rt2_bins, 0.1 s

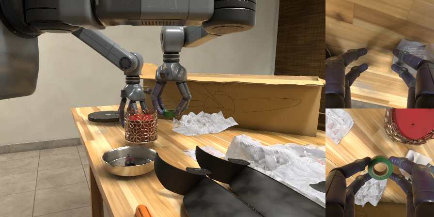R 534 -312 107, 0 0 -100, -5 100 0, 40, tips 22 -29 175, 22 31 175, -22 30 176, -22 -28 175. L 594 -118 19, 2 2 -100, -51 -86 -3, 60, tips 22 39 176, 22 -39 176, -22 -40 176, -22 41 176. Camera -379 -660 296, 91 38 -18, 39 -92 0

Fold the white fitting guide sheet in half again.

0 128 128 128 128 128 128 211 128 128 128 128 128 128 128 128 128 128 128 128 125 132 128 127 129 141 154 128 128 128 128 128 128 128 128 128 128 128 128
